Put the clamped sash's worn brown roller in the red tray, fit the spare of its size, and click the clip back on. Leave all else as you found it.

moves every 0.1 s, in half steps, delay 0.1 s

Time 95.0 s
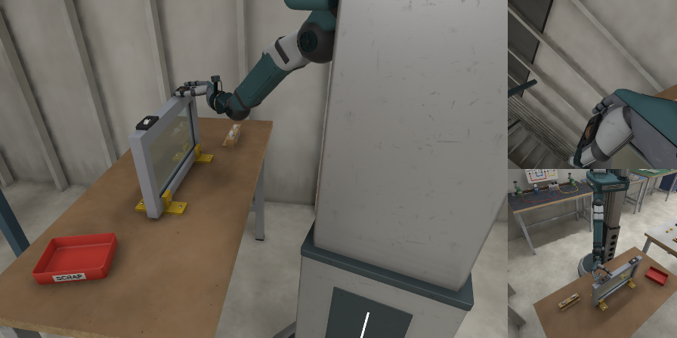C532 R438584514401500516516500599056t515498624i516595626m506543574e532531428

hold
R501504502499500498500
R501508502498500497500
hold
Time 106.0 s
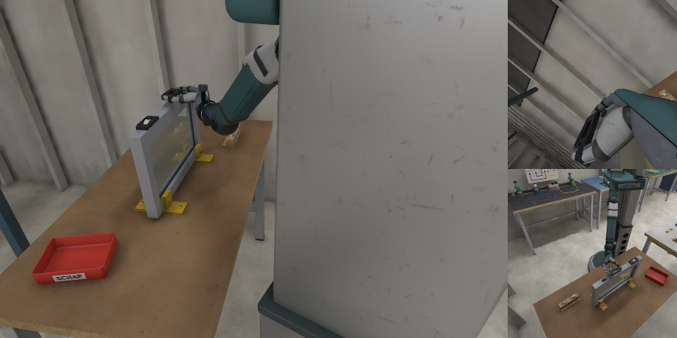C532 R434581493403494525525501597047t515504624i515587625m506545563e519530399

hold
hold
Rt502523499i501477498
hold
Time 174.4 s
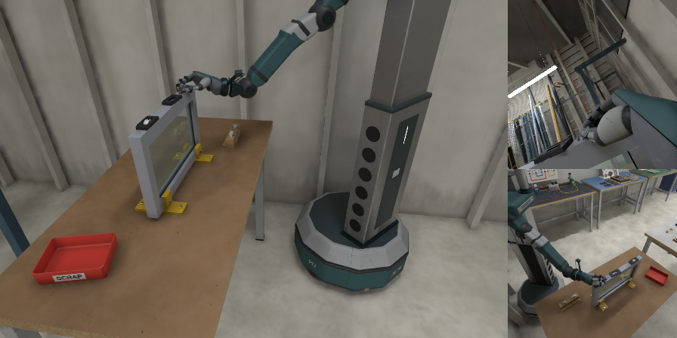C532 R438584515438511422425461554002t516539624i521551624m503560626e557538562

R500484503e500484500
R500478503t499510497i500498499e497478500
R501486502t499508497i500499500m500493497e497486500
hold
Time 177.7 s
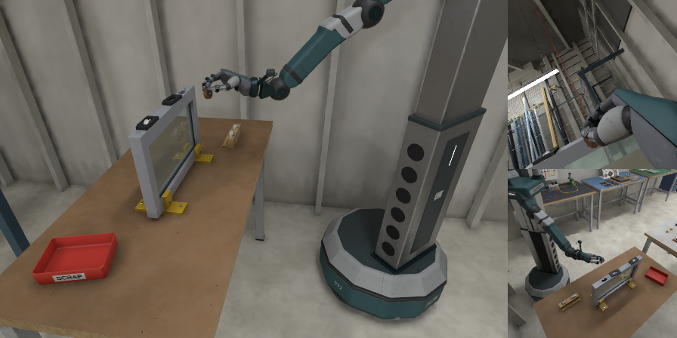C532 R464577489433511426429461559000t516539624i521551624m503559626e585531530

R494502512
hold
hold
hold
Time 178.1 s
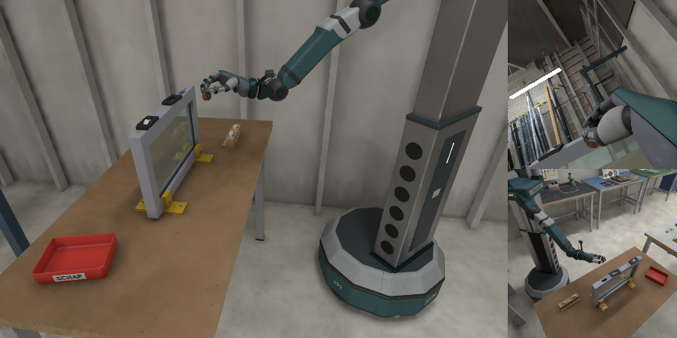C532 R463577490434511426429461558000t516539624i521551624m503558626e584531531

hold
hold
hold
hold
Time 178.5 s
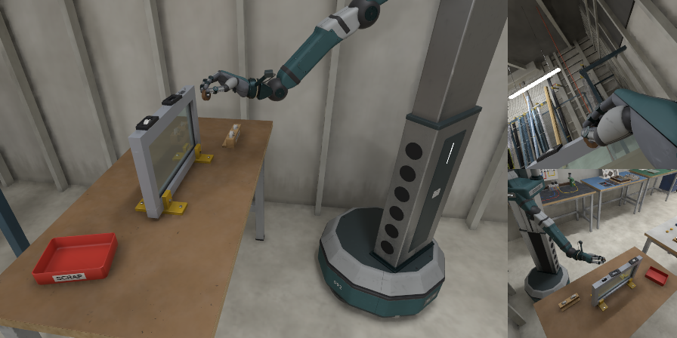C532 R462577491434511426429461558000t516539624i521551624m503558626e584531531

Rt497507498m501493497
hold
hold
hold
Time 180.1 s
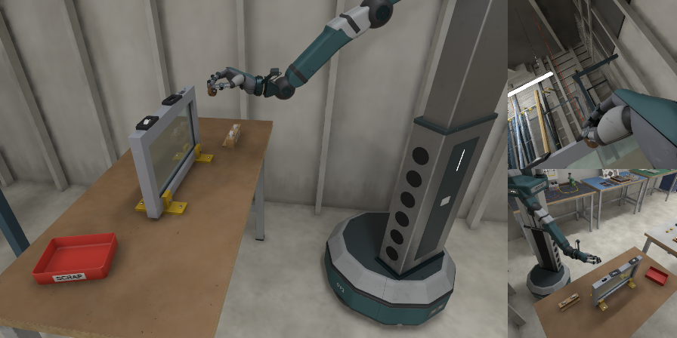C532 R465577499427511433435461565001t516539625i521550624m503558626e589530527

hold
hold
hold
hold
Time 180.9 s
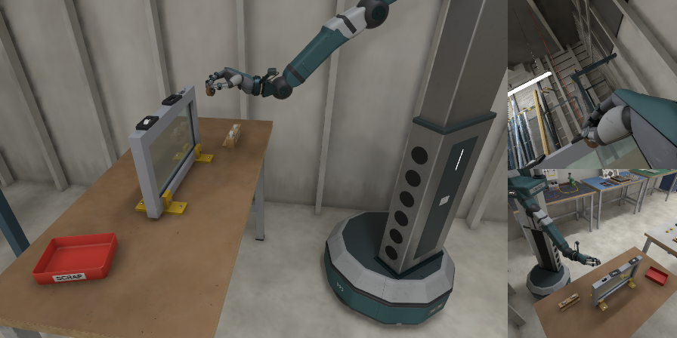C532 R464577500426511433435461565001t516539625i521550624m503558626e589531528

hold
hold
hold
hold
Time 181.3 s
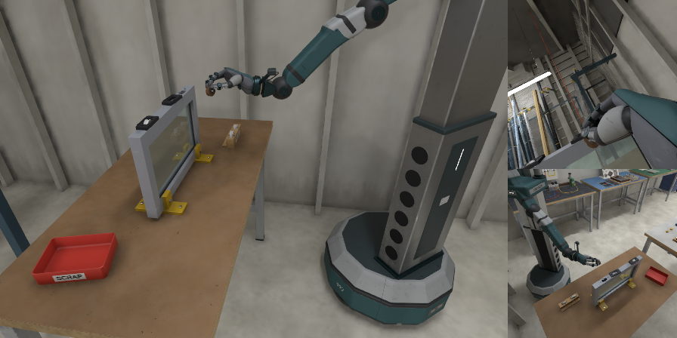C532 R464577501426511433435462566001t516539625i521550624m503558626e589531528

hold
hold
hold
hold
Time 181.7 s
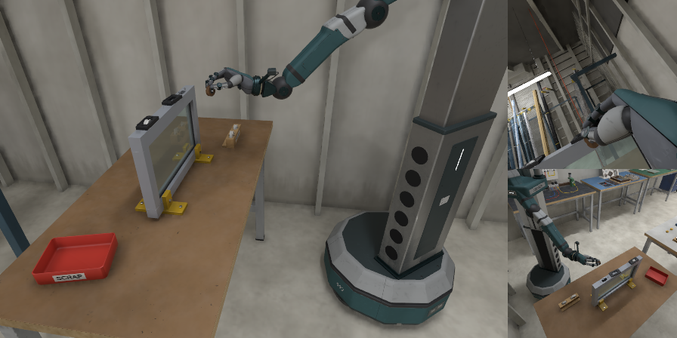C532 R464577501426511433435462566001t516539625i521550624m503558626e589531528

B498500496
B492500488
B485500479
R502498499 B479501471
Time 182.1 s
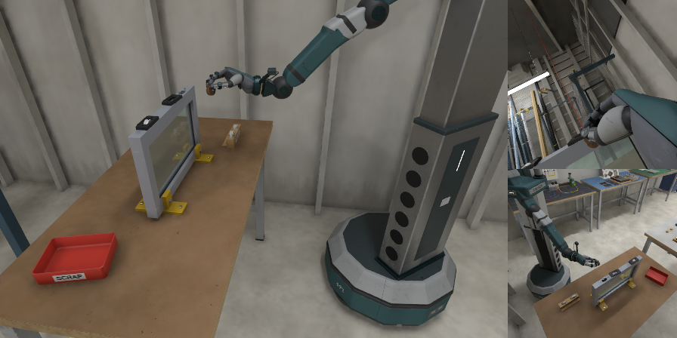C532 R465578504425511435437462567001t516539625i521550624m503558626e590531528

B473501464
R500500503500500500500 B467501458
R500500500 B500500500
hold
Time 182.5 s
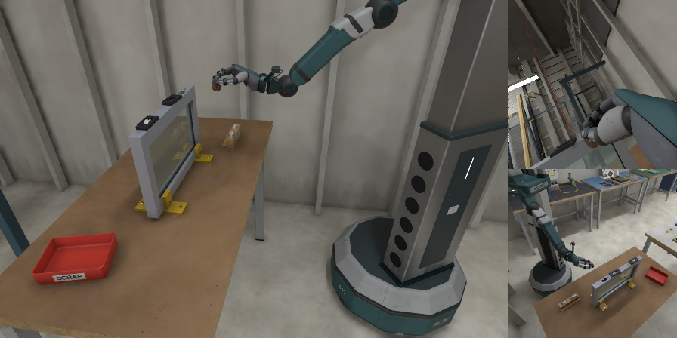C532 R469577514418511444445462574001t516539625i521550624m503558626e595530524

hold
hold
hold
hold
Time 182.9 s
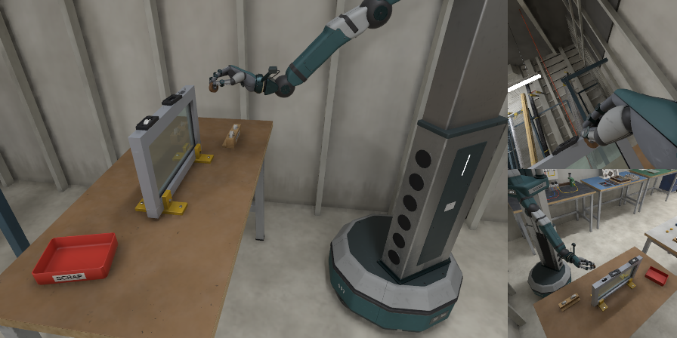C532 R466578511421510440441462571001t516539625i521550624m503558625e593530526

hold
hold
hold
hold
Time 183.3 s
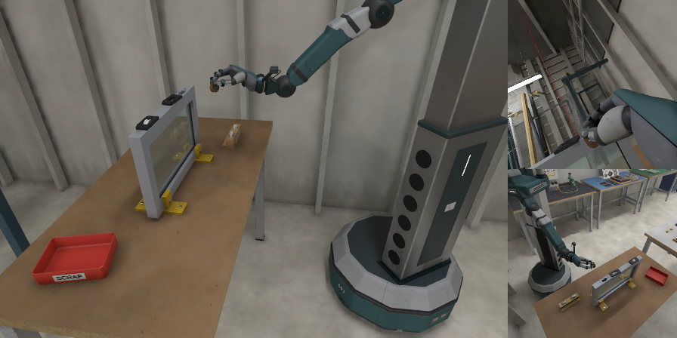C532 R466578511421511440441462571001t516539625i521550624m503558625e593530526

hold
hold
hold
hold
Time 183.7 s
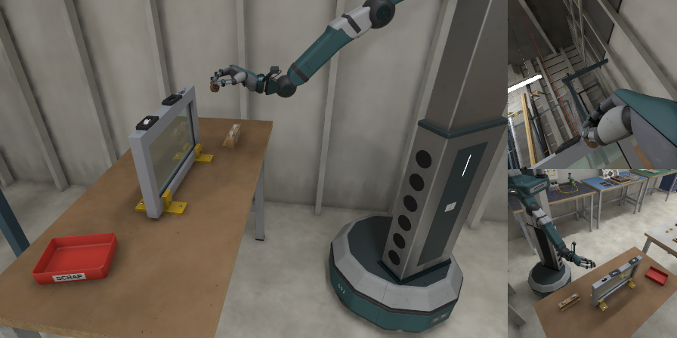C532 R467578510421511440441462571001t516539625i521550624m503558625e593530526

Rt498508497i499500500m501494497
hold
hold
hold
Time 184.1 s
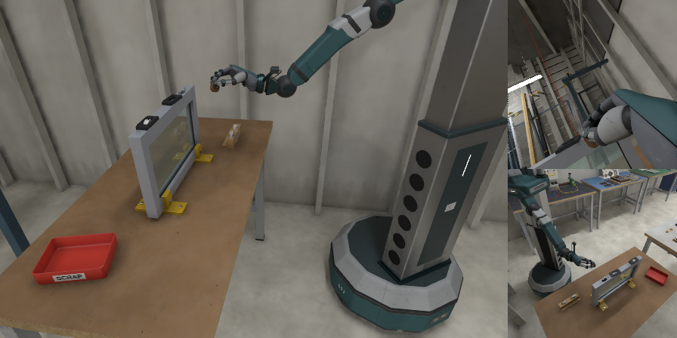C532 R467577510421511440441462571001t516539624i520551624m504558625e593530526

hold
hold
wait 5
B497500495
B491500487
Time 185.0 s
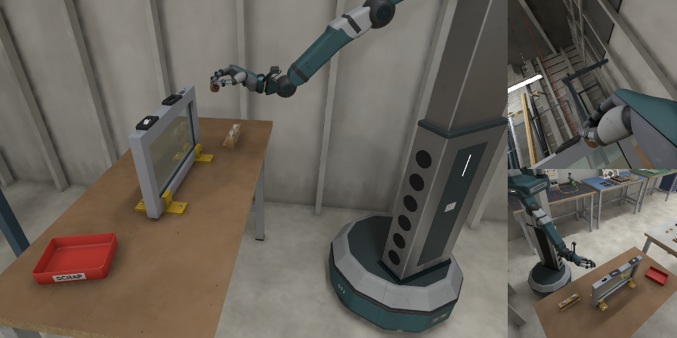C532 R467577510421511440441462571001t516539624i520551624m504558625e593530526

B484500478
R502498499 B477501470
B471501462
R501500502 B465501455
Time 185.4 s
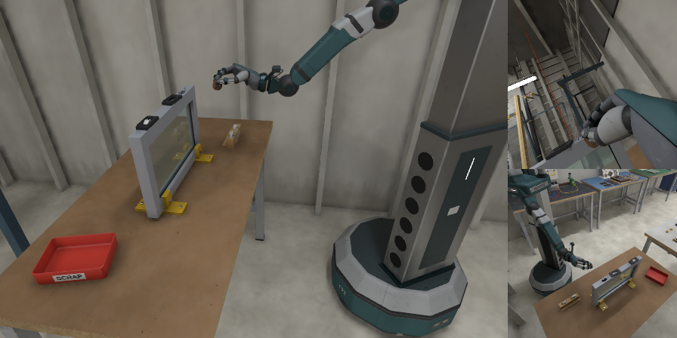C532 R469577516417511445446462575001t516539624i520551624m504558625e596530524

B500500500
hold
R495504514
hold
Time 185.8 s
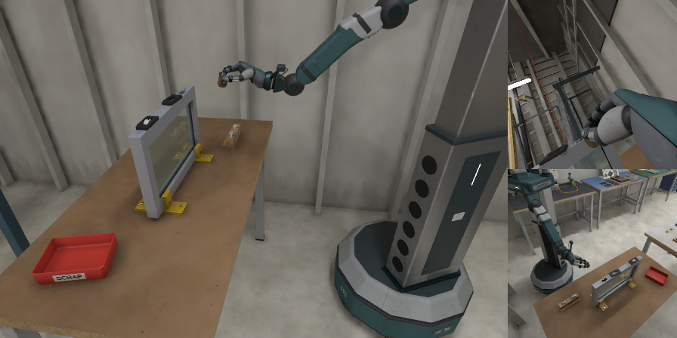C532 R472576515415511448448461576001t516539624i520551624m504558625e598530521

hold
hold
hold
hold
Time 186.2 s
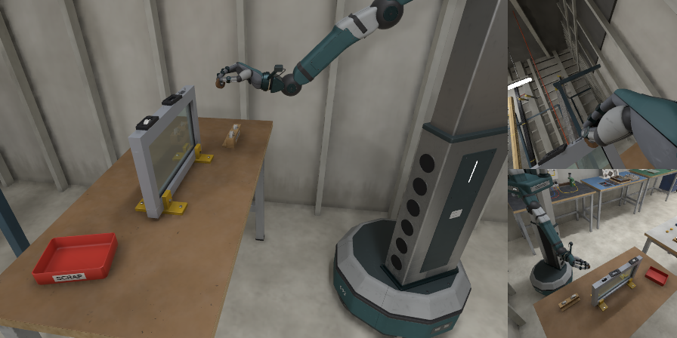C532 R471577518415511448448461576001t516539624i520551624m504558625e598530523

hold
hold
B500500500
hold
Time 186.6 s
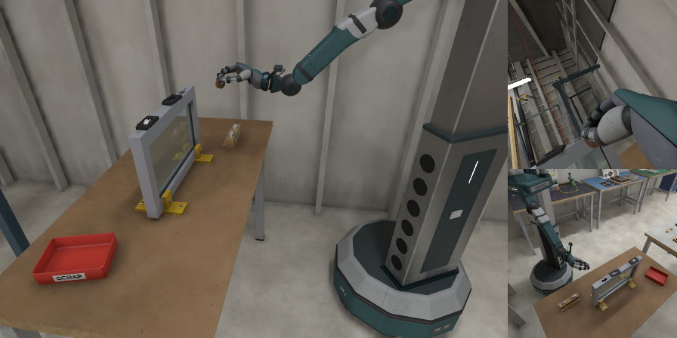C532 R471577519415511448448461576001t516539624i520551624m504558625e598530523

hold
hold
hold
hold
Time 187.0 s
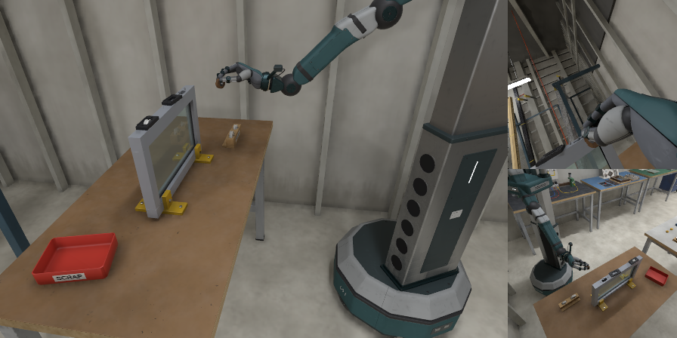C532 R470578519415511448448462577001t516539624i520551624m504558625e598530523

B498500499
B494500497
B488500495
B482500492
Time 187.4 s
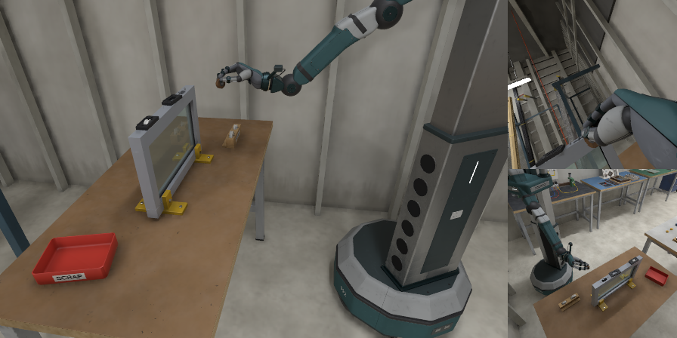C532 R471578519415511448449462577001t516539624i520551624m504558625e598530522

B476500490
B470500487
B464500485
B459501482
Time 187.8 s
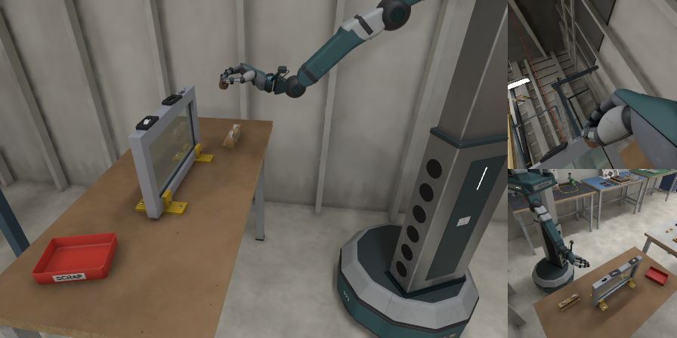C532 R474578516414511451451462578001t516539624i520551624m504558625e601530514

B454501479
R501500502 B449501478
R501500502500500500500 B445501476
B441501473
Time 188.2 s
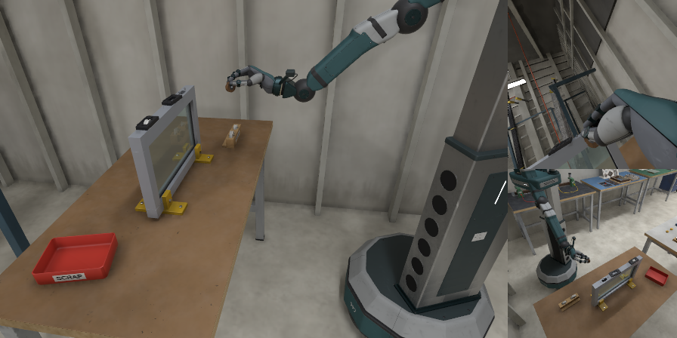C532 R480578508411511456456462581001t516539624i520551624m504558625e607530499

B437502471
B434502470
B432502470
B430502469
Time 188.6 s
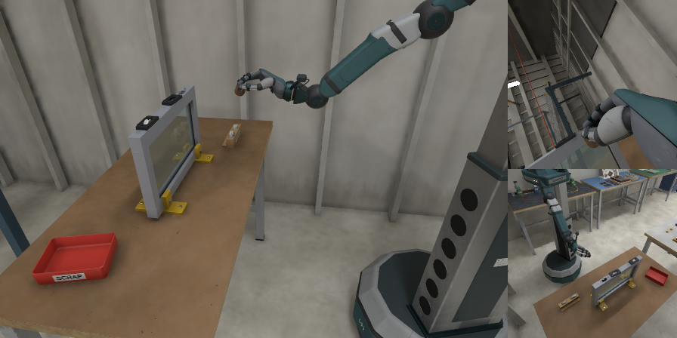C532 R487578499407511464462462584001t516539624i520551624m504558625e614530478

B428502467
B426502467
B426502467
B426502466
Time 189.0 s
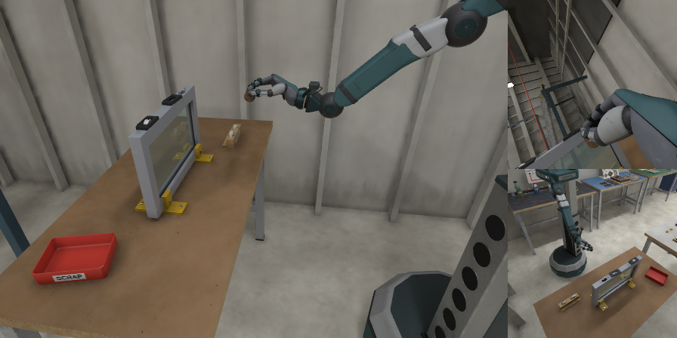C532 R496578484404511474472462588001t516539624i520551624m504558625e619530452

B426503467
B427503467
B428502469
B430502471
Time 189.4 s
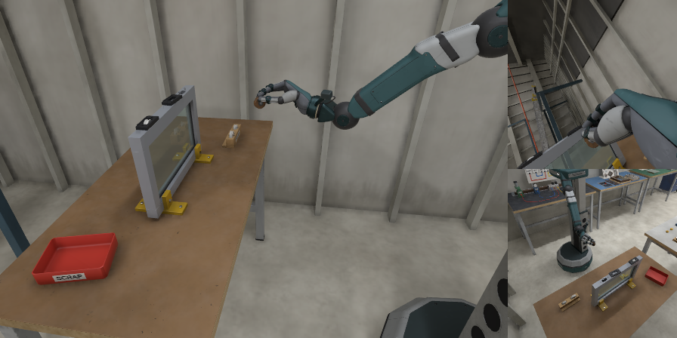C532 R502578472402511483480462590001t516539624i520551624m504558625e622530425

B433502470
B436502470
B439502473
B442502475
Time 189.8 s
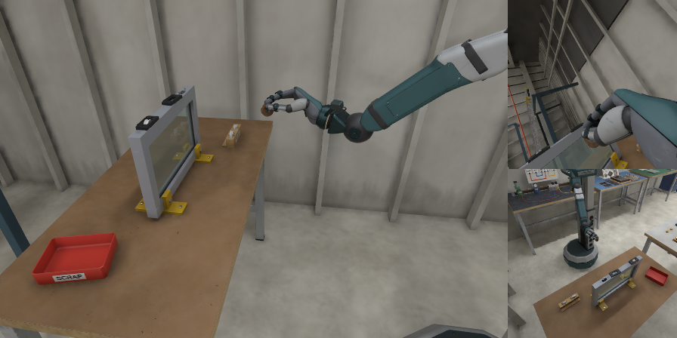C532 R508577456401511493489462592001t516539624i520551624m504558625e622530401

B446502477
B451501479
B456501482
R500500500 B462501483
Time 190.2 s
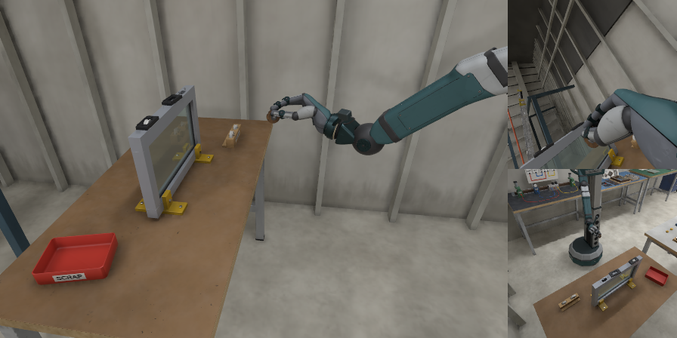C532 R511577444401511500496462592001t516539624i520551624m504558625e621530381

B467501485
R500500500 B472501488
B478501491
B484501494
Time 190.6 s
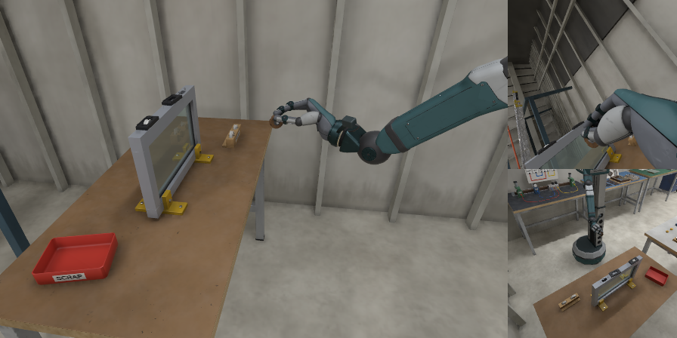C532 R512578437401511505500462592001t516539624i520551624m504558625e619530368

B490501496
hold
hold
hold
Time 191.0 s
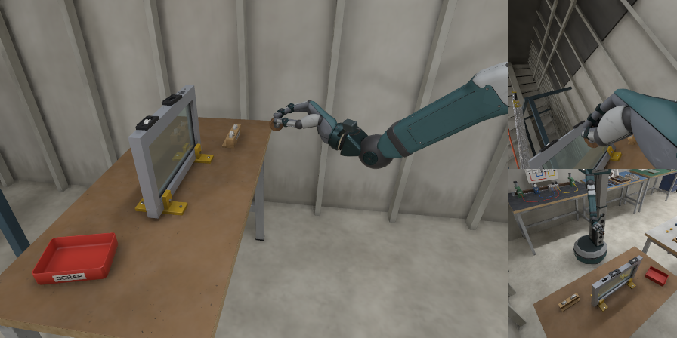C532 R512577434401511506501462592001t516539624i520551624m504558625e618530364

hold
hold
hold
hold
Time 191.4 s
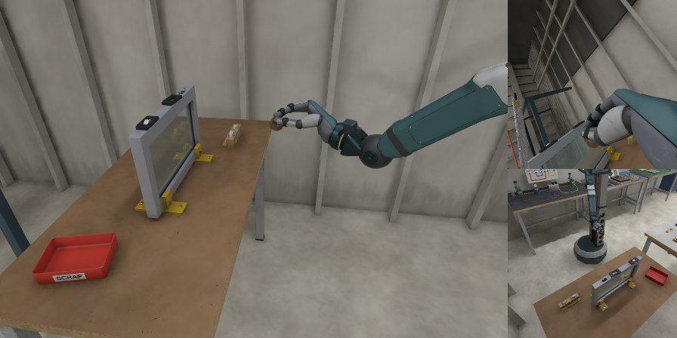C532 R512578434401511506501462592001t516539624i520551624m504558625e618530364

hold
hold
hold
B500500502
B500500508
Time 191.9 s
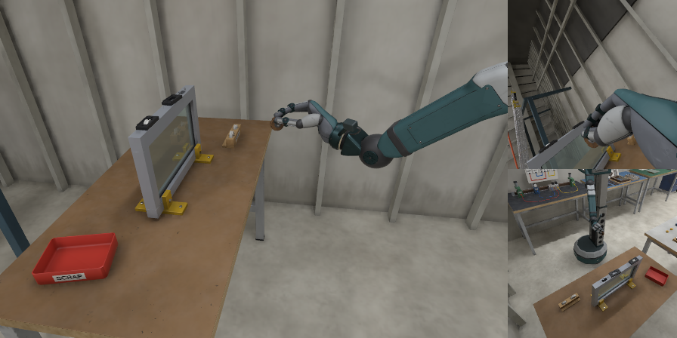C532 R512578434401511506501462592001t516539624i520551624m504558625e618530364

B501500517
B502500526
R499500498 B502500534
B502500542
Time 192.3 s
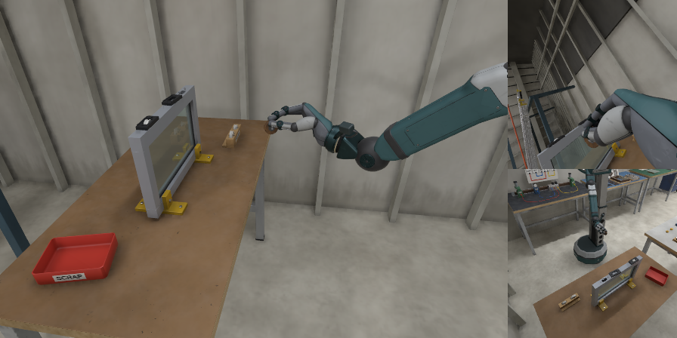C532 R507578428401511501497462592001t516539624i520551624m504558625e616530363

B503500549
R499498498 B503500556
B503500562
R500500497 B504500568
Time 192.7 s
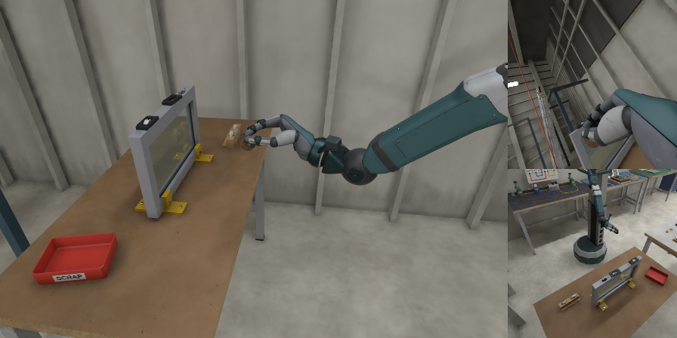C532 R492577406401511487484462591001t516539624i520551624m504558625e610530358

B504500573
B504500577
R500500500500500500500 B504500579
B504500582
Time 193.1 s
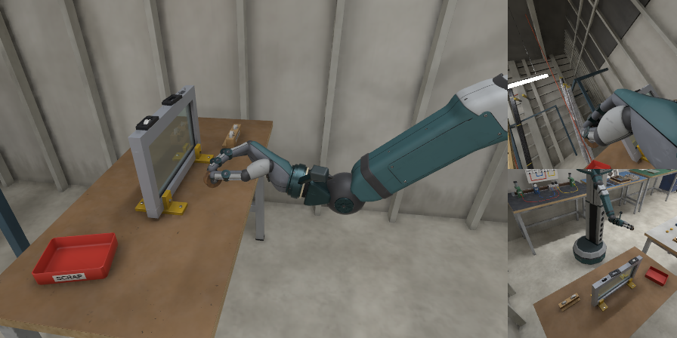C532 R479578375406511469467462586001t516539624i520551624m504558625e603530348

B504501583
B505501583
B505501582
B504501580
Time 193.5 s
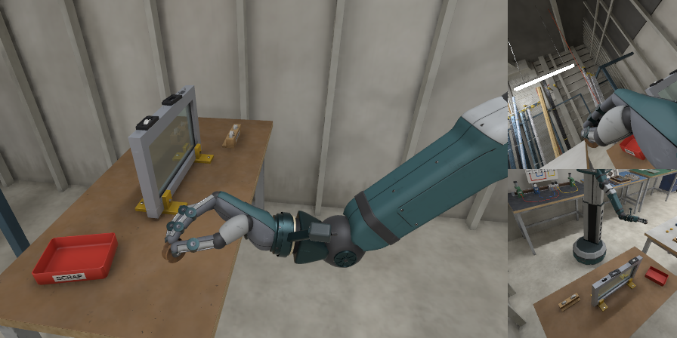C532 R470578326418511444445462574001t516539624i520551624m504558625e597530335

B504501577
B504501574
B503501569
B503501564
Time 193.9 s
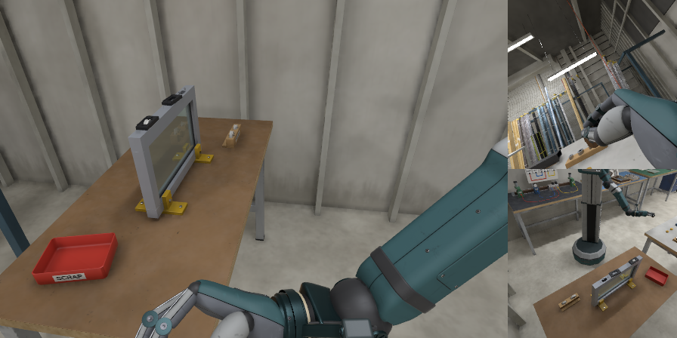C532 R473578284433511426429462559001t516539624i520551624m504558625e594530323

B503501558
B502501551
R500498503 B502501543
B502501536
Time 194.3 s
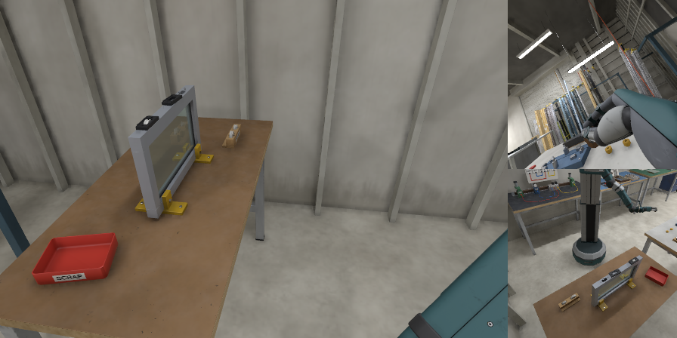C532 R481578256446511417420462547001t516539624i520551624m504558625e594530313

B501501528
B500501519
R501500502 B500501510
R500500503 B502501503
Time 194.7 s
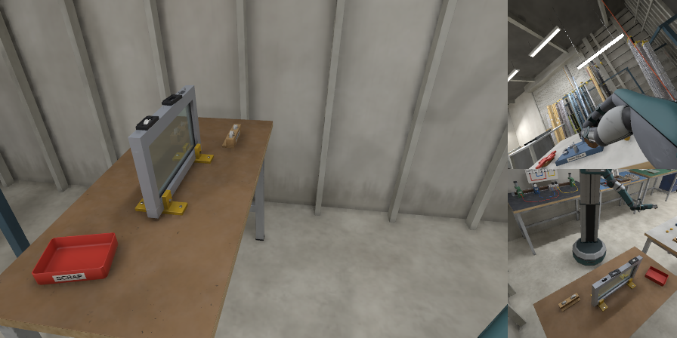C532 R488577239455511412416462538001t516539624i520551624m504558625e596531308

B507501497
B516501492
B525500486
B534500478
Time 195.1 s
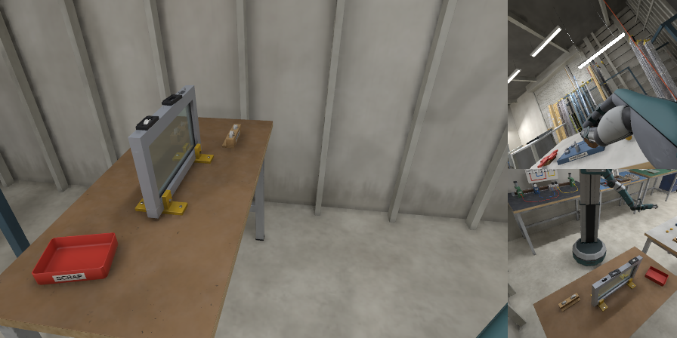C532 R488577239455511411416462538001t516539624i520551624m504558625e593530310

R498500504 B542499473
R500500503500500500500 B549498470
B555498468
B560497469
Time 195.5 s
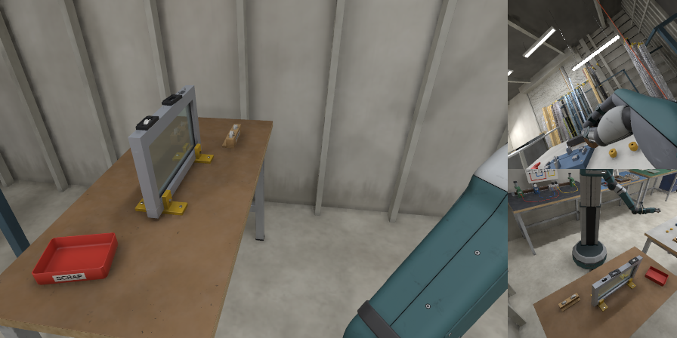C532 R470578259451511413418462542001t516539624i520551624m504558625e580531324

B564497468
B568496468
B570496468
B571496469
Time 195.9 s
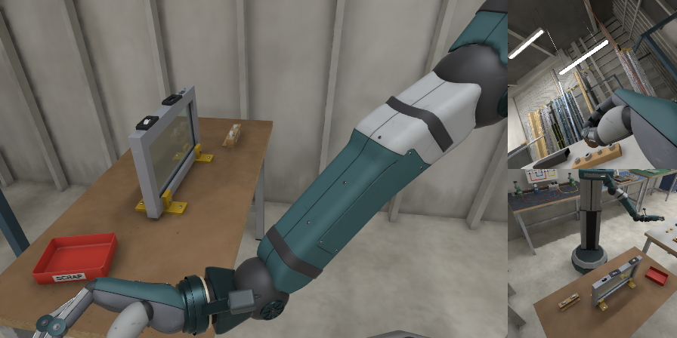C532 R448578288445511417421462547001t516539624i520551624m504558625e560531349

B571496472
B570497473
B568497476
B564497477
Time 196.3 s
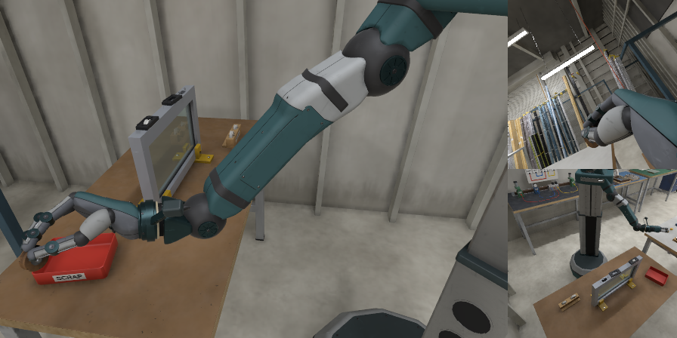C532 R420578334437511423426462556001t516539624i520551624m504558625e540531378

B559497479
B554498482
B548498485
B540498487
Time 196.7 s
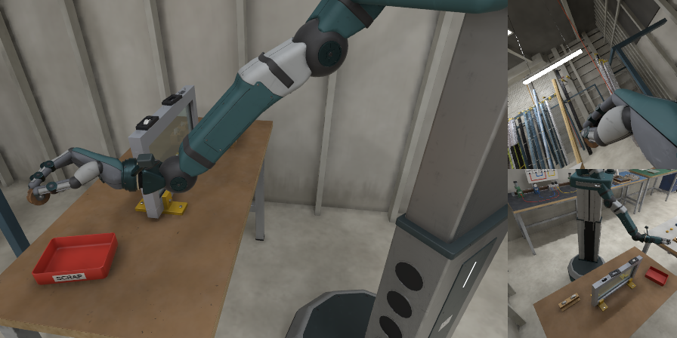C532 R403578368431511428430462561001t516539624i520551624m504558625e525531404

R502498499 B532498489
B524499494
B515499498
B507499499
